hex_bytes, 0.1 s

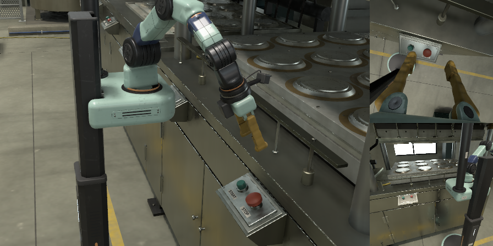R 173 453 962, 40 91 13, 30 0 -95, 66. Camera 1537, 1 40 92, 100 -3 0

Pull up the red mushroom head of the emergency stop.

7C880287680080080056B
